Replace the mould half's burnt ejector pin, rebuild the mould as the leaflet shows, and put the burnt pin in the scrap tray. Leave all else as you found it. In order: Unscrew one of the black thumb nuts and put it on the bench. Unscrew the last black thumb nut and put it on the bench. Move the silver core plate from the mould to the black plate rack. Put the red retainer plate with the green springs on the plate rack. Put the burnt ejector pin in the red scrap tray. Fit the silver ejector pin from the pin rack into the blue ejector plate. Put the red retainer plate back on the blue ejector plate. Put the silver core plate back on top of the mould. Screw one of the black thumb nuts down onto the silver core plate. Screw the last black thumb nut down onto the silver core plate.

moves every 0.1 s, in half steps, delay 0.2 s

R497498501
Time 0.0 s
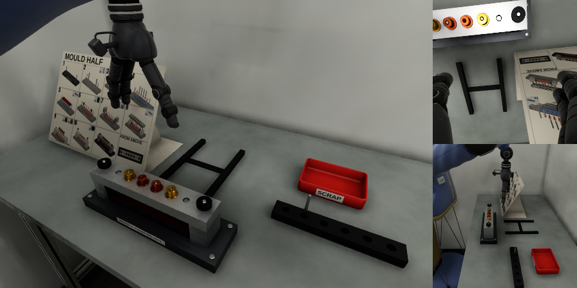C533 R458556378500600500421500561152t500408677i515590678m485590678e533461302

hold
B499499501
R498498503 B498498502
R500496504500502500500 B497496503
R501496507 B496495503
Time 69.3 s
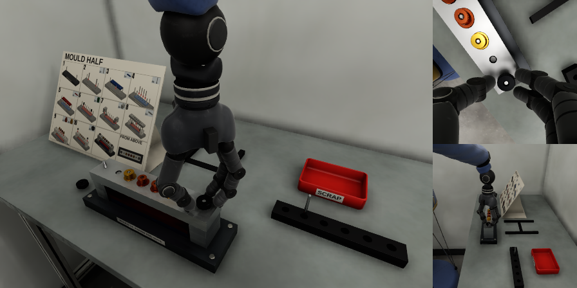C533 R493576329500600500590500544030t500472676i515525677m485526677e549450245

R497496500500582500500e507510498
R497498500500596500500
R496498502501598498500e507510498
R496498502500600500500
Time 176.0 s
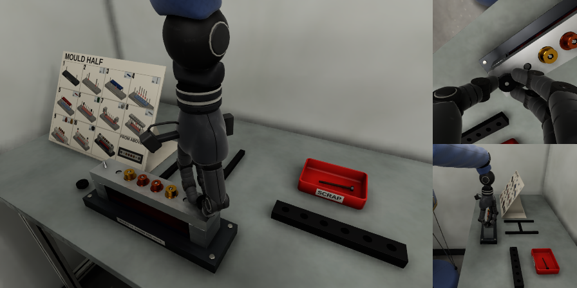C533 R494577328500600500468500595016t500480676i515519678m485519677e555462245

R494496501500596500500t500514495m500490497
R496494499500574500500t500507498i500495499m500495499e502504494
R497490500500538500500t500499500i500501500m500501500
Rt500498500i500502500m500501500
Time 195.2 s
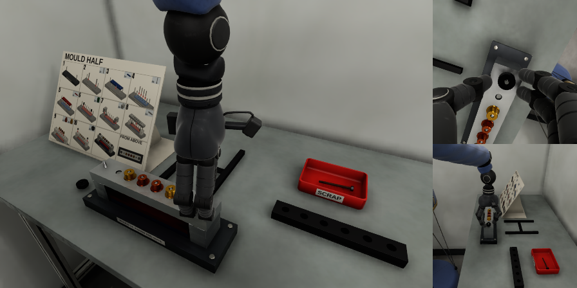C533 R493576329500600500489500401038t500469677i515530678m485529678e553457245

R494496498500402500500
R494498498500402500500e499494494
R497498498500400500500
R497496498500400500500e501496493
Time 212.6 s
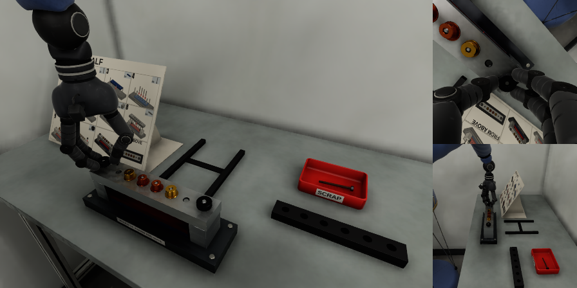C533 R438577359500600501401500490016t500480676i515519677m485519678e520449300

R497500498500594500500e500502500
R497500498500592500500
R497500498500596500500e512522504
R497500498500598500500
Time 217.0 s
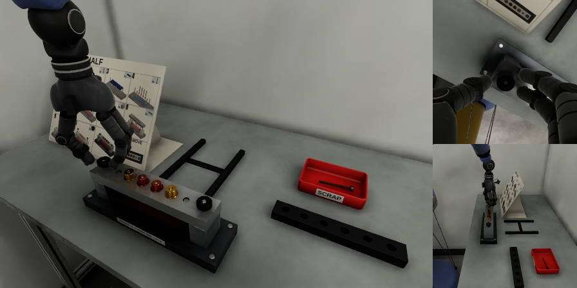C533 R437576359500600500600500508038t500469677i515530678m485530678e503427296

R501498496500402500500e485484493
R500498497500412500500t500505500i500496500m500496500
R498500499500446500500t500512500i500489500m500489500
R496504502500478500500t500512500i500489500m500489500
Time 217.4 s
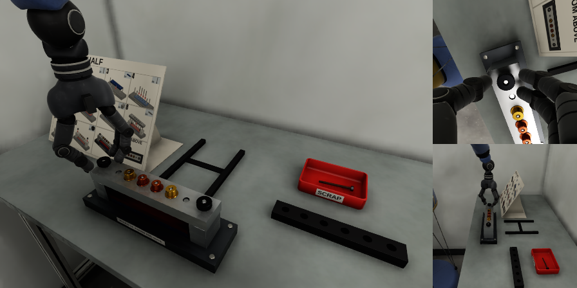C533 R437576358500600500569500572038t500469677i515530678m485530678e499424295

Rt500512500i500489500m500488500
Rt500501499i500501500m500501500
Rt500505497i500499499m500499499
Rt500511495i500495497m500495497
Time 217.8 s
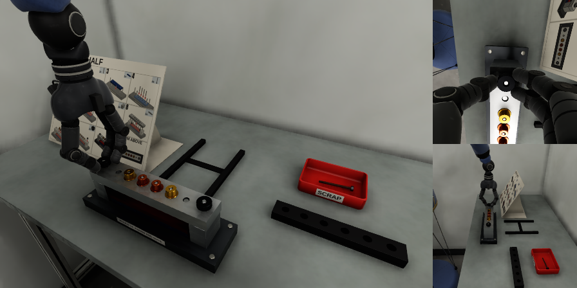C533 R437577358500600500549500587018t500478678i515520678m485520678e497423295

R499498502500510500500t500515494i500491496m500491496
R499496502500544500500i500492497e510508503
R496496502501578498500t500515494i500492497m500492497
R496496502501596498500i500492498m500493498e550548511
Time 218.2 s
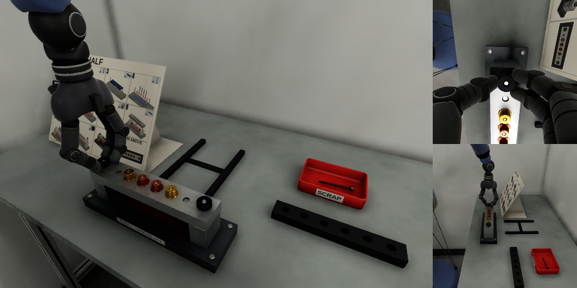C533 R437577358500600500551500586017t500479676i515519677m485519677e498423295

R498496503500600500500
R499496504502602501500t500514495m500492498
R499496504501602498500
R499496504501602498500e518522506
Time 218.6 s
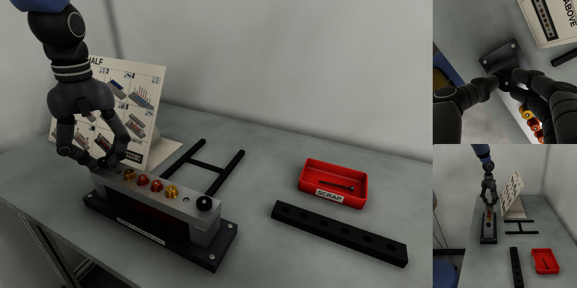C533 R437577358500600499592501540016t500480676i515519677m485518677e505430297

R499496504500600500500
R499496504500600500500
R500496503500602500500e516522505
R500496503501602498500
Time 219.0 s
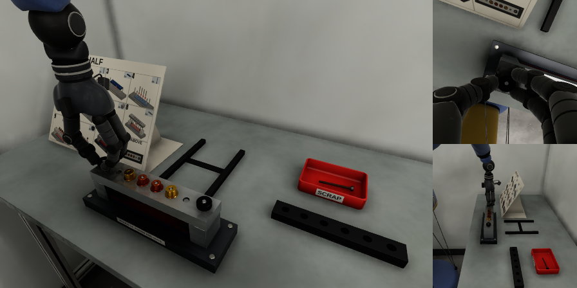C533 R436577359500600500597500477016t500480676i515519677m485519677e509435298

R500498503501600498500
R502498501500600500500e516522502
R502496501500602500500
R503498500501602498500
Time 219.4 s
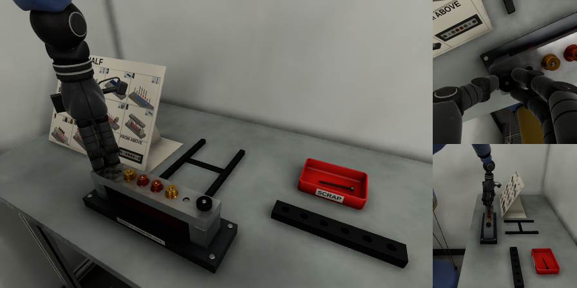C533 R436577359500600500550500413016t500481676i515519678m485519677e512440300

R503498500501600498500e516522502
R501496498500600500500
R501498498500600500500e516520502
R501498498500600500500
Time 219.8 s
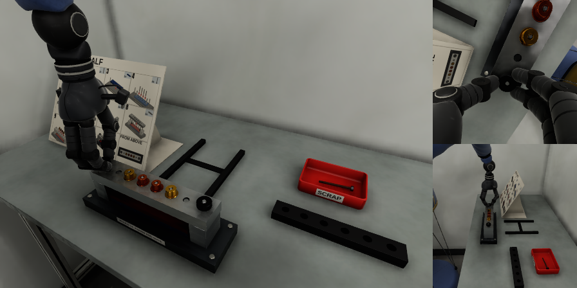C533 R437577360500600500488500401016t500481676i515519678m485519678e515443300

R498496499501600498500i500490497m500491497e512520504
R498496499501600498500
R497496498500600500500e510518503
R497496498500598500500
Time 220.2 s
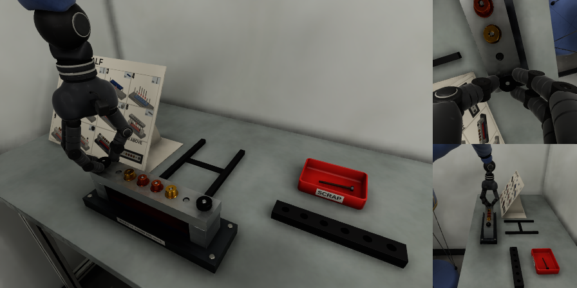C533 R437577360500600500419500441016t500481676i515520678m485519678e518447301

R497496498500594500500e501500498
R497496498500592500500
R496496499500594500500e504508501
R496496499500596500500
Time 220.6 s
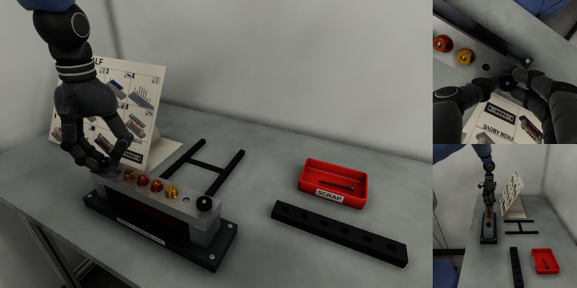C533 R438577359500600500400500509016t500481676i515520678m485519678e520450301

R496496499500598500500e508516503
R494498501500600500500
R494498501500600500500e509520505
R494496501501598498500
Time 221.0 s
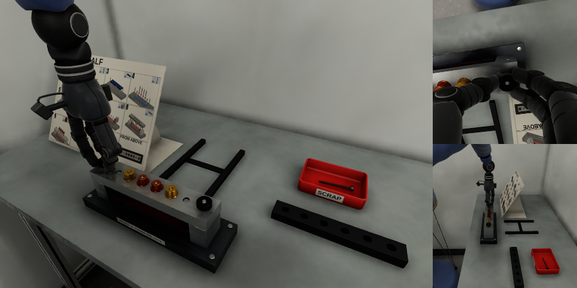C533 R438577359500600500430500571016t500481676i515519678m485519677e521452301

R494496501501592498500t500511496i500493497m500494498
R496494502500562500500t500504498i500497499m500498499e508512499
R497492500500528500500t500499500i500501500m500501500
R497492500t500499500i500502500m500502500
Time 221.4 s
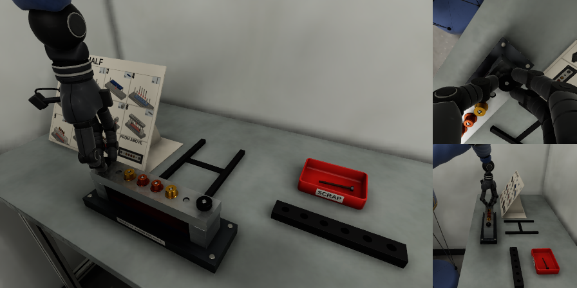C533 R437577358501600500493500600016t500480677i515519678m485519677e523456303

Rt500498500i500504500m500503500
Rt500497500i500504500m500504500
Rt500491499i500509500m500509500
Ri500507500
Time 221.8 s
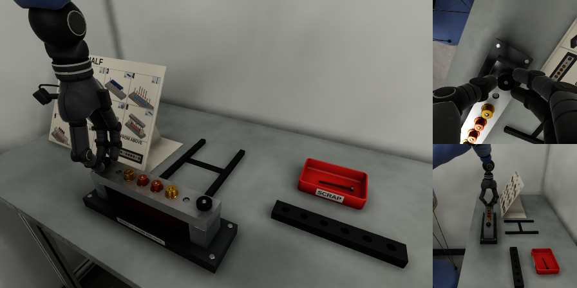C533 R437577359500600500506500600020t500477677i515521678m485520678e523455302

R497498500500486500500
R498498499500450500500t500498500
R498498499500418500500e498488493
R500498500500404500500
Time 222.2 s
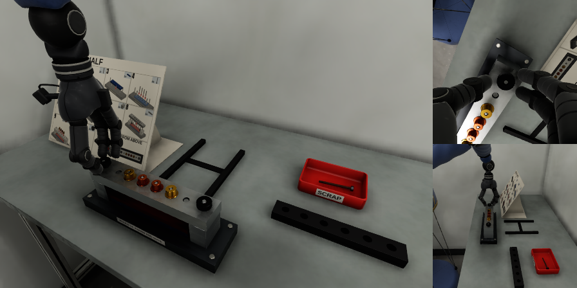C533 R437577359500600500502500600037t500469676i515529678m485529678e523455302

R500496500500400500500e495484493
R499496502500400500500
R499496502500402500500e492486497
R497498500500402500500
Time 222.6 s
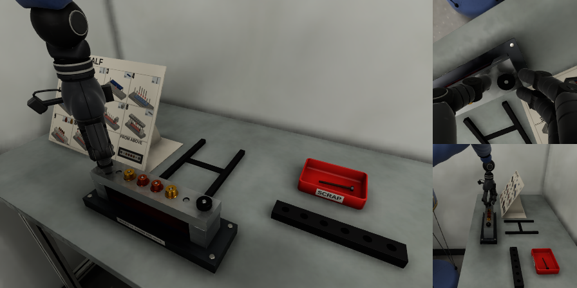C533 R438577359500600500440500580038t500468676i515529678m485529678e521452301

R497498500501402498500e491484495
R499498502501402498500
R497498500500402500500e491484495
R496496502500400500500
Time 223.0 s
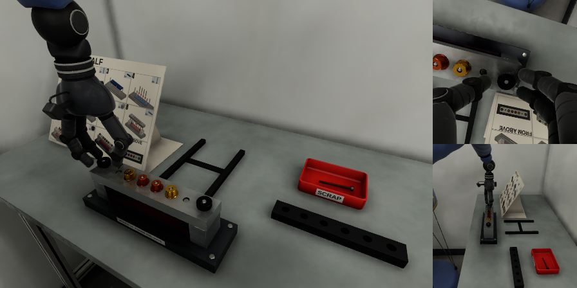C533 R438577359500600500402500520038t500468676i515529678m485529678e519448300

R496496502500400500500
R496498502500402500500e488486499
R496500502500402500500
R494498501501402498500e487482497
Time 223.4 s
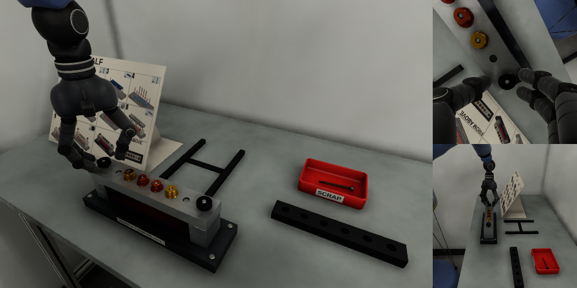C533 R437576360500600500414500450038t500468676i515529678m485529678e517445300

R496498499501402498500
R496496499500402500500e488484496
R496498499500402500500
R496498499500402500500e487482497
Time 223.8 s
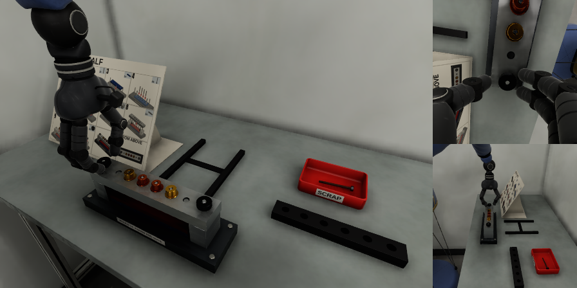C533 R437577360500600500469501405038t500468676i515529678m485529678e514441299

R494498498500400500500
R494496498500400500500
R497496498500402500500e487484495
R497496498500402500500
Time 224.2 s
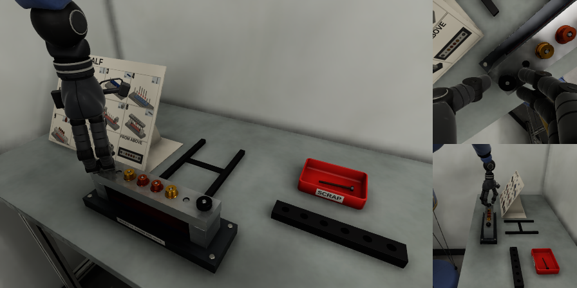C533 R436577360500600500540500408038t500468676i515529678m485529678e510436299

R497498498500402500500e487482495
R497498498500402500500
R497498498500402500500
R498498496500402500500e487484495
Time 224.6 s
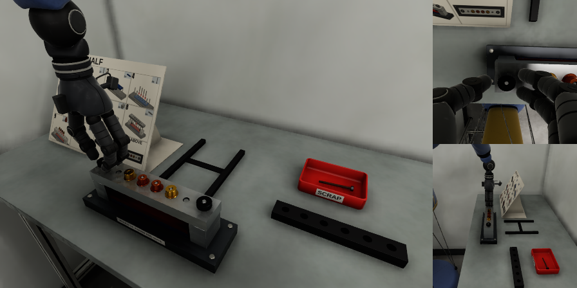C533 R436577359500600500591500458038t500468676i515529678m485529678e507432298

R498498496500402500500
R497496498500400500500e485482493
R500498497500402500500
R500498497500402500500e484482495
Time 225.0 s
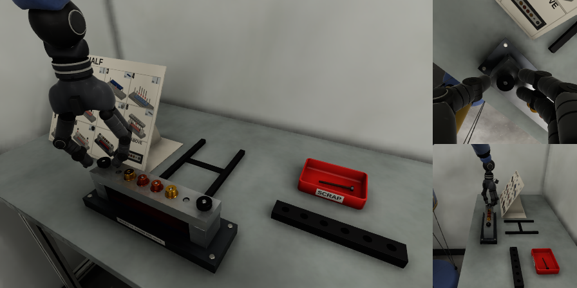C533 R437577359500600500596500529038t500468676i515529678m485529678e503428297

R500498497500418500500t500506500i500494500m500494500
R497500498500452500500t500512500i500488500m500489500
R497504498500482500500t500512500
R498502499t500512500i500488500m500489500
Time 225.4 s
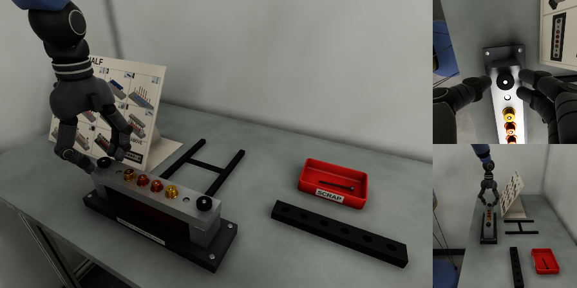C533 R437577359500600500556500583036t500469676i515529678m485529678e499424296

Rt500501499i500499499m500500499
Rt500506497i500496498m500497499
Rt500512494i500492496m500493497
Rt500513494i500491496m500492497
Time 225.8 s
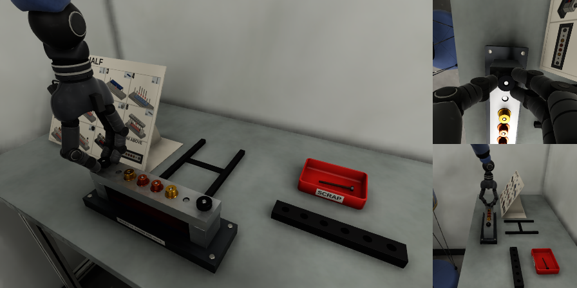C533 R437577358500600500548500587018t500478678i515519679m485519678e499424296

R497496500500504500500t500514495i500489497m500491497
R497496500500532500500i500490497
R496496502500570500500e515514504
R496496502500592500500
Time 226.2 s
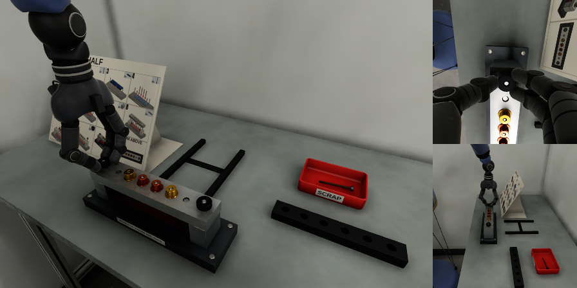C533 R437577358500600500549500587016t500480676i515519677m485519677e499424296

R496496502501598498500
R496498502501600498500e521522506
R496496502500600500500
R498496503500598500500e519520505
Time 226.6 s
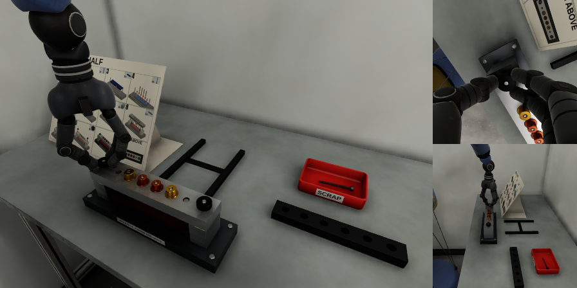C533 R437577359500600500590500544016t500479676i515518678m485518677e503428297

R498496503500598500500
R499496502501600498500e516520505
R499496502500600500500
R499496502500598500500e518520504
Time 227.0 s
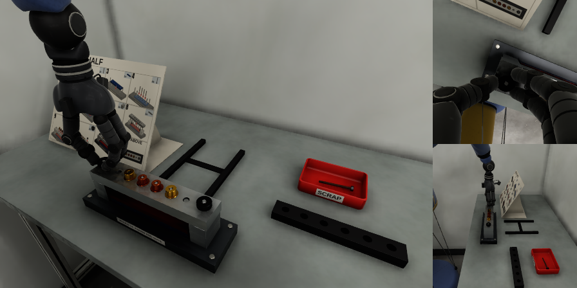C533 R436577359500600500596500473016t500480676i515518678m485519677e507432298

R500496500500598500500
R500496500501598498500e516520502
R500496500500598500500
R500496500500598500500e516520502
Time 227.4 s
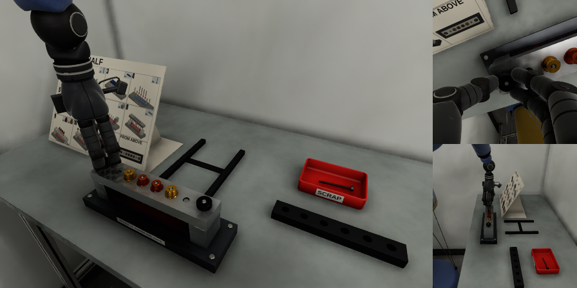C533 R436577359499600500554500416016t500480676i515518678m485519677e510436299

R500496500500600500500
R500496500500600500500e515518504
R501496498500598500500
R500496497498598499500
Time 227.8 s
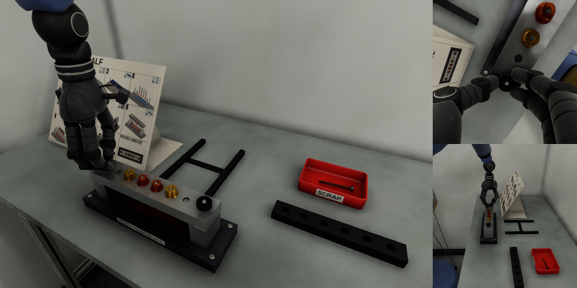C533 R437577360500600500484500401016t500480676i515519678m485519677e514441299

R500496497498598499500e513520503
R500496497501598498500
R498496496501600498500e513518500
R497496498500600500500
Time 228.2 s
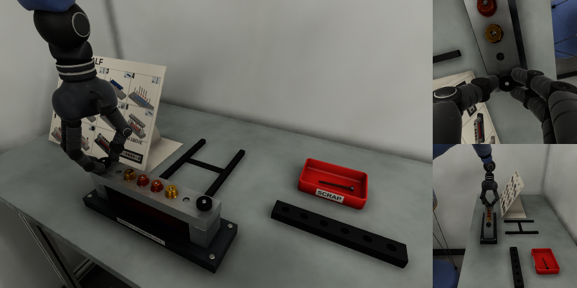C533 R437577360500600500428500430016t500480676i515519678m485519678e517445300

R497496498500598500500e512518504
R497496498500598500500
R497496498500598500500e510518503
R496496499500598500500
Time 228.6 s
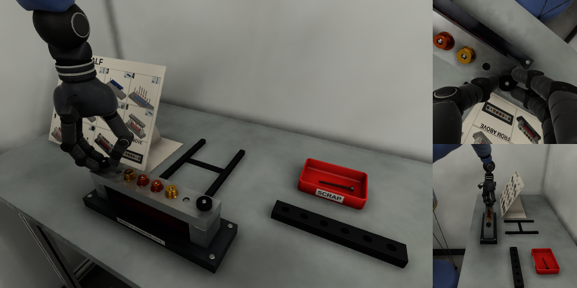C533 R438577359500600500400500505016t500481676i515519678m485519678e519448300

R496496499500600500500e509518502
R496496499500600500500
R496496499500598500500e510518503
R496496499500598500500
